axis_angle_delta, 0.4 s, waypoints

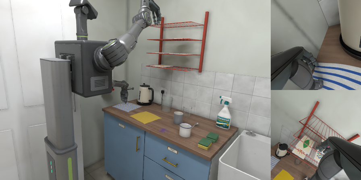R 708 35 1715, 0 0 -100, 100 0 0, 114, tips 18 -13 147, 25 124 148, 5 125 149, -15 125 145, -33 123 122. L 829 463 880, -5 -5 -100, -69 -72 7, 45, tips 18 -24 148, 25 -87 149, 5 -87 149, -15 -88 145, -33 -90 130. Camera -463 -955 1497, 69 68 -24, 70 -71 3

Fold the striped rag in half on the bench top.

right position: 0.1 0.0 -0.1
left position: 0.0 0.0 -0.4; rotation: 0.05 0.17 -0.98 0.4; gripper: 4.8; thumb: 0.0 0.0 -0.1; index: 0.1 -0.5 0.1; middle: 0.0 0.0 0.0; ring: 0.0 0.1 0.0; little: 0.0 0.0 0.0
